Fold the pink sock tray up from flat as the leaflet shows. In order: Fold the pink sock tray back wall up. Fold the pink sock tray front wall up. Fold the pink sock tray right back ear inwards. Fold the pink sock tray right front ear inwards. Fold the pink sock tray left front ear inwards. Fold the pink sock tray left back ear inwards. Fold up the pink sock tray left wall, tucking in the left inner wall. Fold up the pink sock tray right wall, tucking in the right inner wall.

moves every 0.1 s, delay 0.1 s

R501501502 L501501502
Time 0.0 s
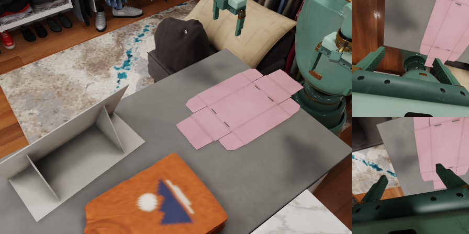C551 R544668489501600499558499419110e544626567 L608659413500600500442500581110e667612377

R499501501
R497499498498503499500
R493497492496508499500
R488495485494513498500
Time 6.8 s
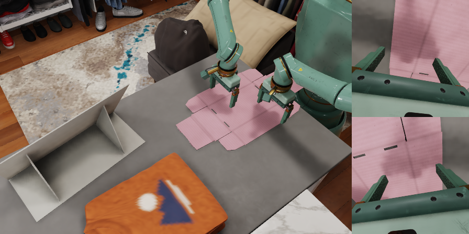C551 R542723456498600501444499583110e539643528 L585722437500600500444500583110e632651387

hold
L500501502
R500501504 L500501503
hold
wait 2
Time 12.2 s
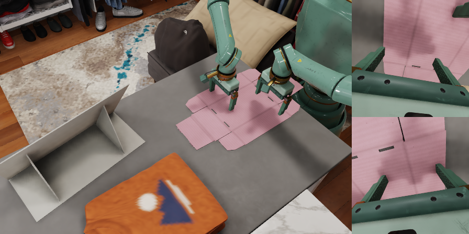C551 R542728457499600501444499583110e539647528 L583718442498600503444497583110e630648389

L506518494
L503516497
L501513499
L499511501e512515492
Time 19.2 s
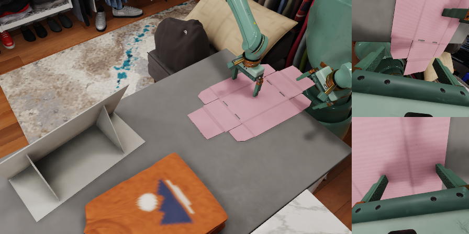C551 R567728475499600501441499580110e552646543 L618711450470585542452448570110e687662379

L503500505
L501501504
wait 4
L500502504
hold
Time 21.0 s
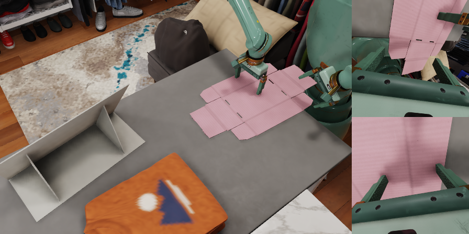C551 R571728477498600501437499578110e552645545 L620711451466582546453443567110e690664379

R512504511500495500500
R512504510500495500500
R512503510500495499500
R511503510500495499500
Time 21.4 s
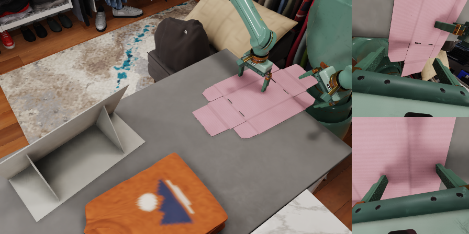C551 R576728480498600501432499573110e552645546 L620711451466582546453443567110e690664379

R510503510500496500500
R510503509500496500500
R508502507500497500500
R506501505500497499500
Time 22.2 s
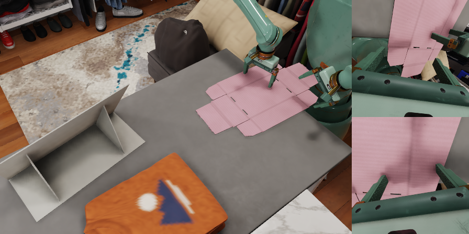C551 R582728485499600501426499567110e552644548 L620711451466582546453443567110e690664379

R476498485500510500500
R478500485500511500500
R478501486500511501500
R479502487500510501500
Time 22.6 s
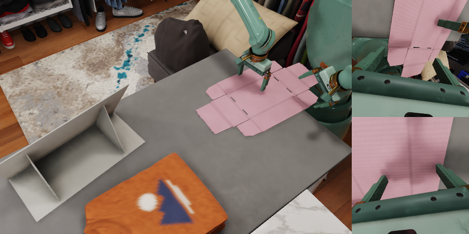C551 R573726478500600501436499577110e552644546 L620711451466582546453443567110e690664379

R485504491499506500500
R492507496499503500500
R497507500
R500506501
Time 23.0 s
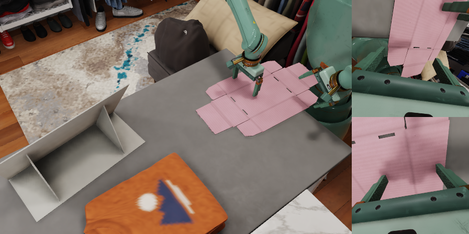C551 R567727474500600501444499583110e552646543 L620711451466582546453443567110e690664379

hold
hold
hold
hold
L501508505500503500500
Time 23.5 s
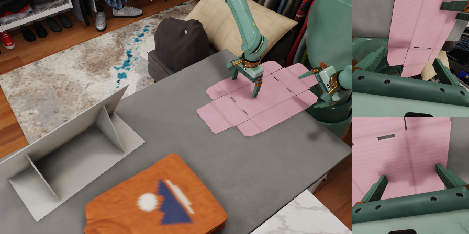C551 R567728473499600501444499583110e552647543 L620711451466582546453443567110e690664379

L502516507500505500500
L503519509500506500500
L503519509500505500500
L500518511500503500500
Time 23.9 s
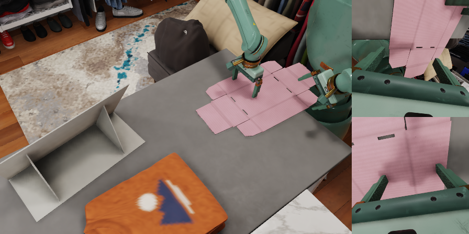C551 R567728474499600501444499583110e552647543 L620716453469582548457443570110e689667380

L496518513
L495516512
L496513510
L497510508
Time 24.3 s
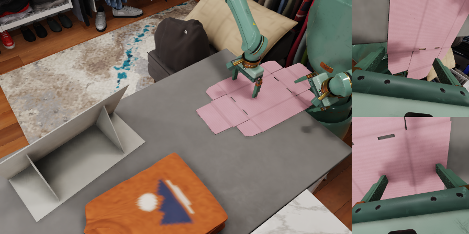C551 R567728474499600501444499583110e552647543 L619722457470582549459442571110e686672382

L498506506499500499497
L500501504
L500495502498500499496
L501492501497500498500
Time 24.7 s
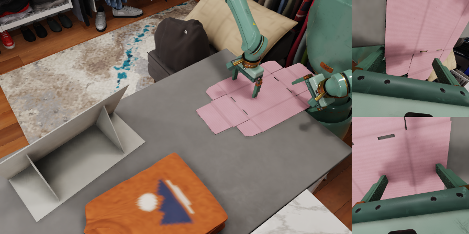C551 R567728474499600501444499583110e552647543 L618725458471582549458443571107e684674383

L501490501496500498497
L500491503496501498500
L499492504496501498495
L495492503496500498500
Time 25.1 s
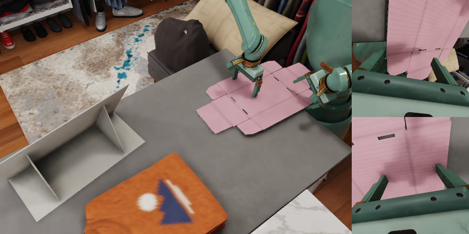C551 R567728473499600500444499583110e552647543 L618722458472585545457447573101e681670382

R500503502 L491490503496500498494
L489488504496500497500
L488488505495501497494
L487490506495501498500
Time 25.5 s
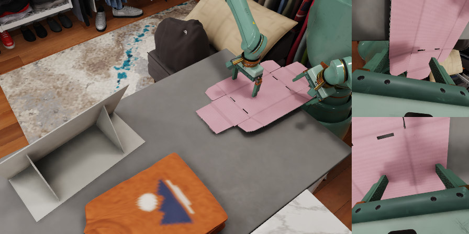C551 R566728474499600500444500583109e552647544 L616717458476589540454454576092e674666383

L486493507496501499500
L490496506
L495498504499500500500
hold
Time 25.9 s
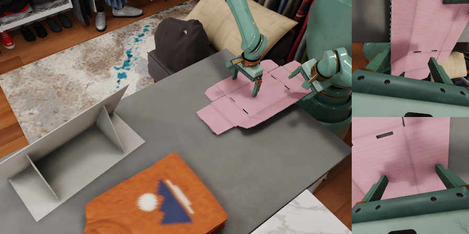C551 R566728474499600500444500583109e552647543 L612714459479592535454460579087e666661386

hold
R501504502 L499498502503499503500
R501505502 L499497502507498505500
L500497501509497506500
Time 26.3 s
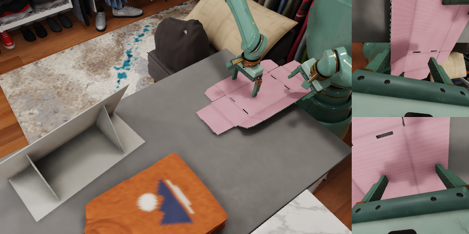C551 R566728474499600500444500583109e552647543 L612714460479592534453460579087e667661385

L500497500509496506496
R501505502 L500497500510497507500
L501497501512499508496
L501497501514501509500
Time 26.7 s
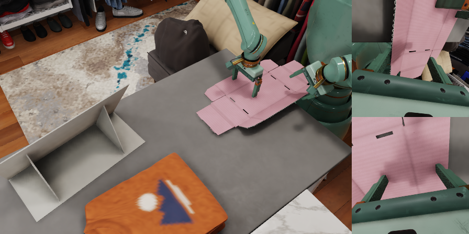C551 R566728474500600500444500583109e552647544 L612712459468583546454444569084e677666382

L501498502514501509500
L498501502510500507500
L496503504505500504496
L493503507498500499500
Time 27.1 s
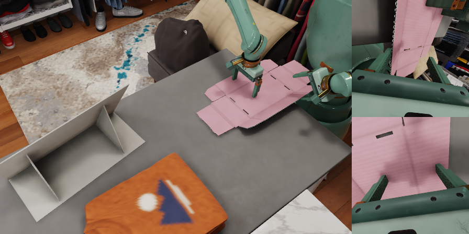C551 R566728473499600500444500583109e552647543 L612711458459569560462428558081e689672381

L492502509493500495500
L492501511488500492500
L493501512485500490495
L493501512484500489500
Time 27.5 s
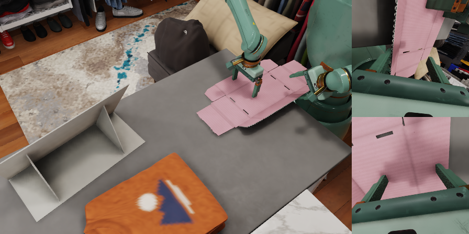C551 R567728473499600500444500583109e552647543 L610712459462573556459432561077e681671382

L493502512484500488500
L494502511483501488500
R500504502 L494503511483501489496
L494503510483500490500
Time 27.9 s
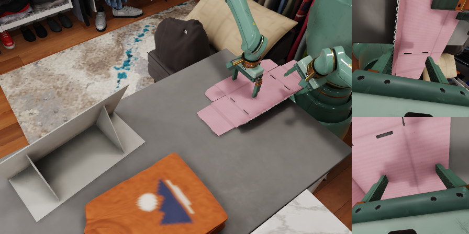C551 R567728473499600501444499583109e552647543 L607713463476590535449457575073e661661388

L494504509484500490497
L494504508486500491500
L495504507488500492500
L496503505492500495500
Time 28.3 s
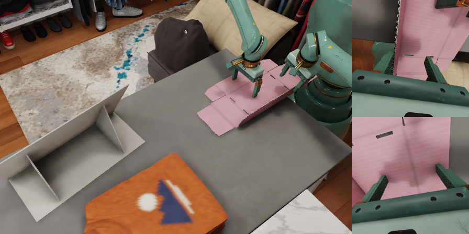C551 R567728474499600501443499582110e552647543 L605714466488598517446479581068e645651399

L498501503
hold
hold
hold
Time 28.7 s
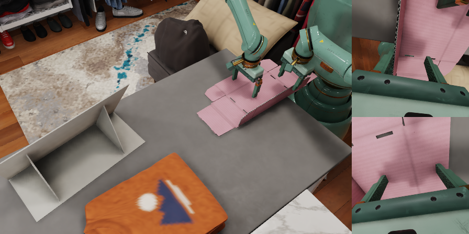C551 R567728473499600501444499583110e552647543 L604715467494599509445489583068e641648403

L500501504498499499500
L500502506498498499497
L498502509498499499506
L496502508497499499505
L495503508497500498500
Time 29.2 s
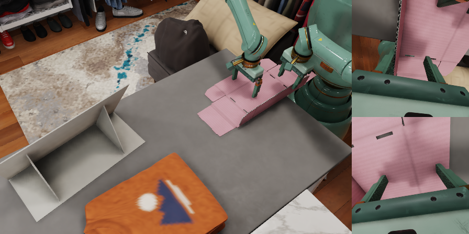C551 R567728474499600501443499582110e552647543 L604715469495600507443491582064e639648405

L494503507498500498507
L495503507
L495504507499500500515
L496504506
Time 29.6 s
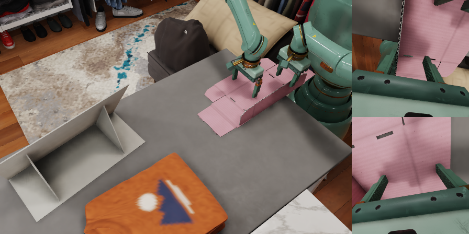C551 R567728474499600501444499583110e552647543 L603715471497600504443495582061e636647409

L496504506500500501491
hold
hold
L500500499500500500505
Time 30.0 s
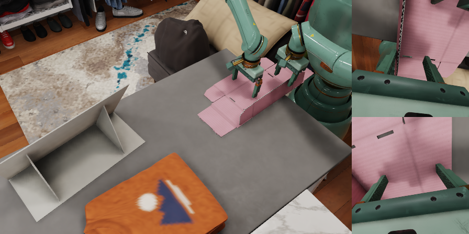C551 R567728474499600501444499583110e552647543 L602716473497600504443495582061e635647411

L502498496500500500515
L503497494501500501500
L504497493501500501510
L504499493502500501500
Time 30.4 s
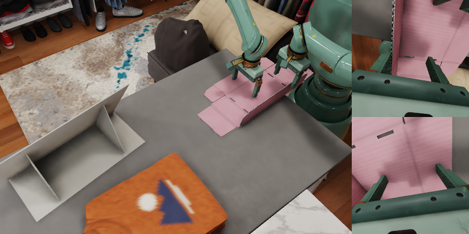C551 R567728474499600501444499583110e552647543 L602716471496600504443495582076e636647408

L504500494502500501508
L504502495501500501500
L504502497501500501500
L502502499501500501500
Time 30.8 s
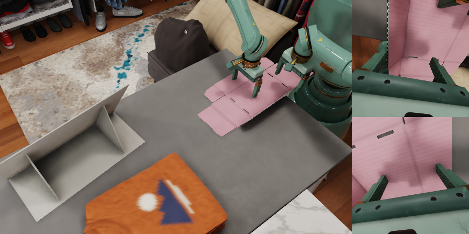C551 R567728474499600501444499583110e552647543 L605715468494600507443491582095e640648404

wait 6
L499501501
hold
hold
hold
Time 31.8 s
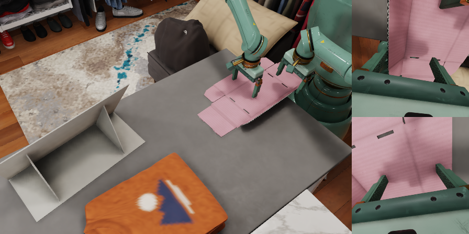C551 R567728474499600501444499583110e552647543 L605715467493599508443490581095e641648403

L501503499503497502506
L502505496506495504500
L505506493507496506500
L506506492508498506500
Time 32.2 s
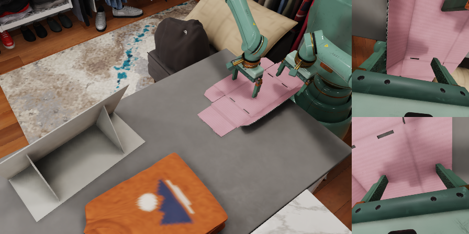C551 R567728474499600501444499583110e552647543 L606716465489599513440483578101e644650400

L507505493507500505500e540522472
L507505495505500504500
L504504498503500503500
hold
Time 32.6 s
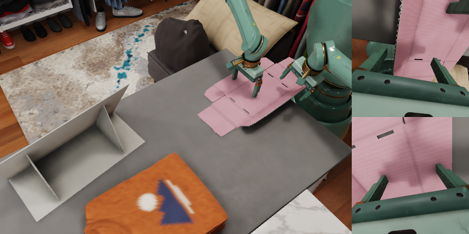C551 R567728474499600501444499583110e552647543 L609718462482596522441472576101e654657392

hold
hold
R500498501 L500499503503500502503
R501493502501500499500 L499497503505500504496
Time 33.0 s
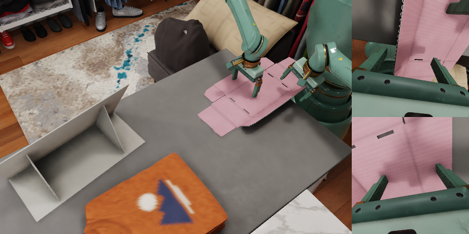C551 R567728474499600501444499583110e552647543 L609718462481595523441470575101e656658391

R503493506503499495500 L499496503506500505500
R505496512506497491500 L500496503506500505496
R505499516508497489500 L500496504507500505500
R504500516509497488500 L500496503507500505500
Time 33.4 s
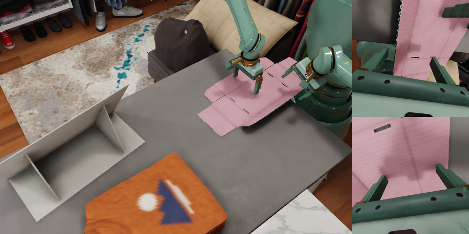C551 R568726476508599507441499581110e552646543 L608716462474591531444460572095e661661388

R505500515509497488500 L500496503507500505500
R506500514508497489500 L500496503506500505496
R504503510505498493500 L500496504506500505500
R502508506 L500496503507500505500
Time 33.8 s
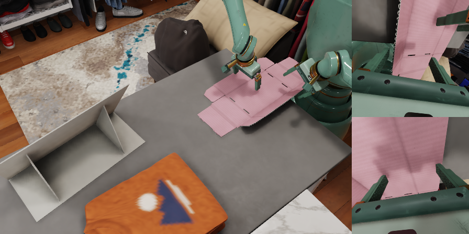C551 R570725481521596518438499579110e552646542 L608714462469587539447450568091e667665386

R501509504 L500496504507500505500
R500507503 L499495504506500505496
R500504503 L498495506502500502500
R500504503 L496496508498500499497
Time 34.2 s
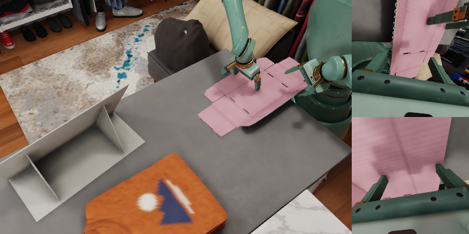C551 R570728482524595520438499578110e552648541 L608711463462579547451439563087e674668384

L494498510493500495500
L493499510490500492497
L493501511487500489500
L494502512486500488496
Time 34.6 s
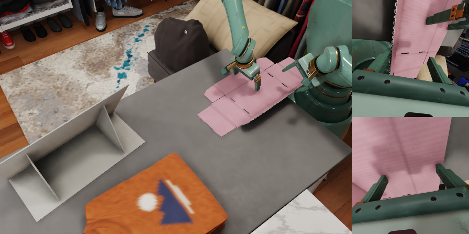C551 R570728482523595520438499578110e552648541 L606710466469587539447450568082e664664387

L493503512485500488500
L492504512485500488497
L492504511486500489500
L492505511488500491497
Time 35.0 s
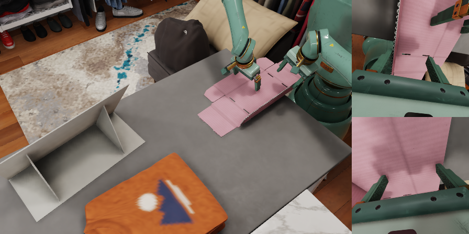C551 R570728482523595520438499578110e552648541 L603712470484597519440476576076e646652398

L492505511490500493500
L492506511493500495496
L493506510496500497500
L493506510498500498497
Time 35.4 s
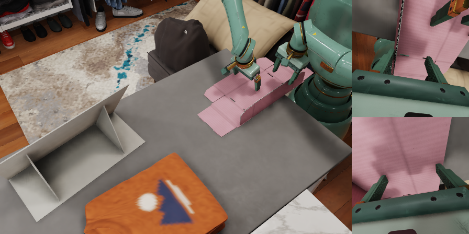C551 R570728482523595520438499578110e552647541 L600714474494600506438491578070e636646409

L493506509498500498500
L494507508499500499497
L494507507
L495508507500500500497
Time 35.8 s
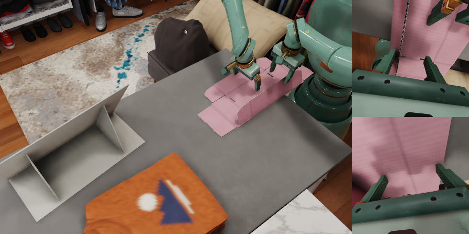C551 R570728482523595520438499578110e552647541 L598716476496600503438495578065e632646415

L495508507
L495508506
L496508505
L497507504
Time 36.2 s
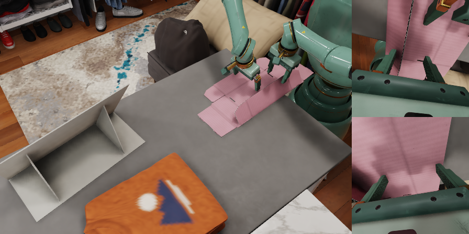C551 R570728482523595520438499578110e552647541 L597718478497600503438496578063e631648417

hold
L499503502501500500503
hold
L499503501501500501496
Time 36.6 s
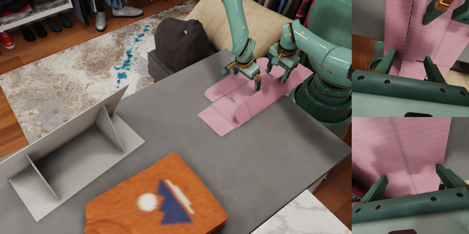C551 R570728482523595520438499578110e552647541 L596719478497600503438496578066e631649418

hold
hold
L499503502500500500500
hold
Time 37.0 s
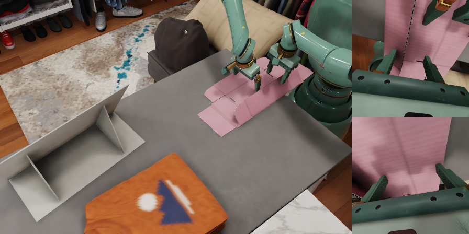C551 R570728482523595520438499578110e552647542 L596719478496600503438495578062e631649417

hold
L501498499501500500505
L504494497501500500508
L506492493
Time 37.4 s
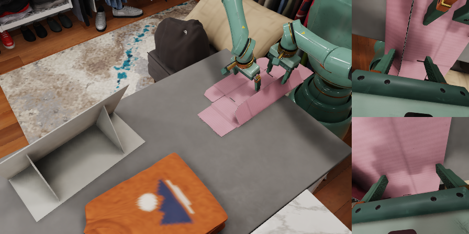C551 R570728482523595520438499578110e552647541 L597718478497600503438495578070e631649417

L507492492500500500508
L507493490501500501500
L508495490502500501508
L509498489502501501500e522506469
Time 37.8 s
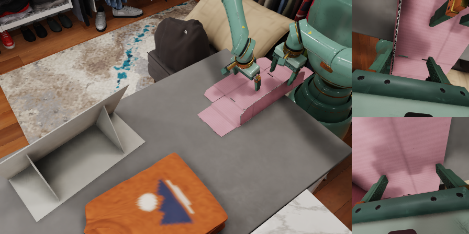C551 R570728482523595520438499578110e552647541 L600715474496600504438494578086e634646413

Re503499483 L510500489502501502508
L509504489502500502500
L508506491503499502500
L506505496502500501500
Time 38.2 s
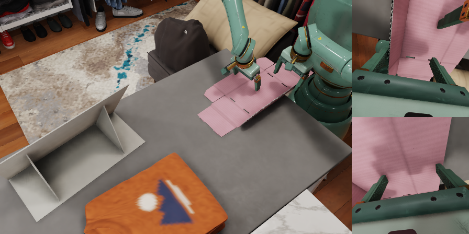C551 R570728482523595520438499578110e552647541 L604715468493599508439489578095e639647405

L502502499
hold
hold
L497499505499500499492
L494496509498499499484
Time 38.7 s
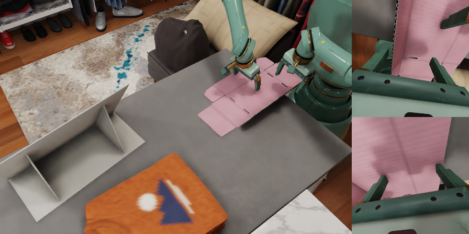C551 R570728482523595520438499578110e552647541 L605715467492599509439488578095e641648402

L492496512498499499500
L492497512498500498491
L492500512498500498500
L490502512498500499494
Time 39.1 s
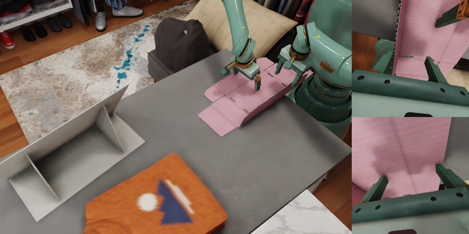C551 R570728482523595520438499578110e552647541 L602714471494600507438491578070e637646407

L490505512498500499500
L490507512498500499496
L491510512
L492511511
